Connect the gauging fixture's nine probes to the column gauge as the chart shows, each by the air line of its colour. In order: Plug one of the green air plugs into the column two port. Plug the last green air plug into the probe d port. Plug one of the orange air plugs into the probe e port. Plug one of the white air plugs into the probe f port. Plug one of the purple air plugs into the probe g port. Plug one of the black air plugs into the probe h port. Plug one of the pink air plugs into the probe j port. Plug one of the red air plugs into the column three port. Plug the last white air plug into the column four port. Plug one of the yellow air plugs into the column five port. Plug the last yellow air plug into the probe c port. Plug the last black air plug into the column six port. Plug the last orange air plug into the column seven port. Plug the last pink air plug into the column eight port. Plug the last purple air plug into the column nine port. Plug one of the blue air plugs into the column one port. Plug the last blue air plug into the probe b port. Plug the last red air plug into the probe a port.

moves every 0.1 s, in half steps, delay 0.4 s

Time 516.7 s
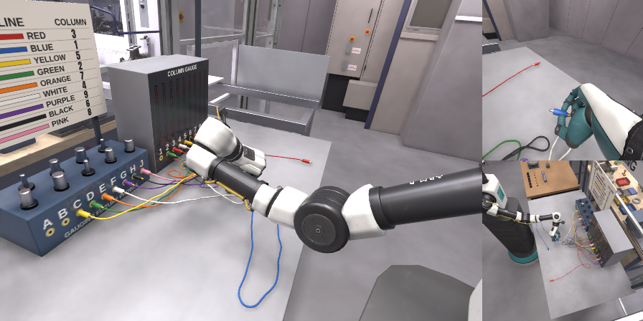C529 R512605419495587549599500511002t518534606i519557607m507545563r490543556l478541551e547578339

B506464580
B506465578
B505467574
B504470568
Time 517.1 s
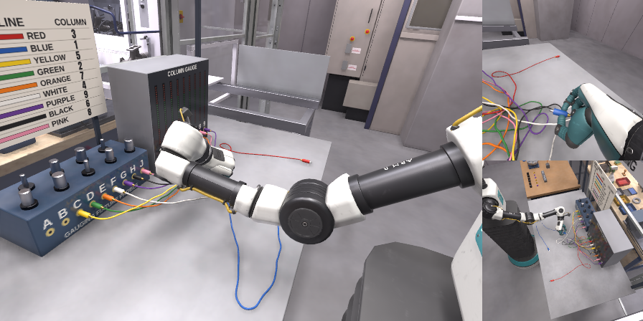C529 R488605414484587547594500533002t518534606i519557607m507545563r490543556l478541551e540578344

B504472561
B503476553
B502481542
B502486531
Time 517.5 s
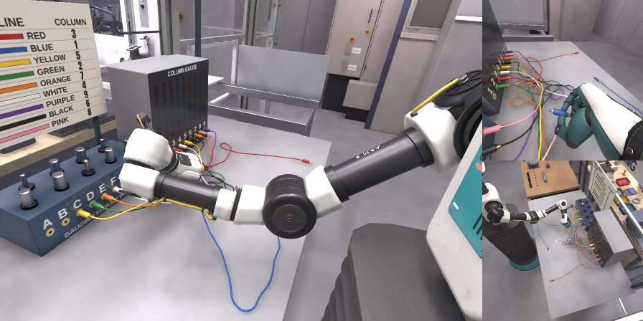C529 R465605404474587542585500553002t518534606i519557607m507545563r490543556l478541551e531578346

B501491521
hold
hold
hold
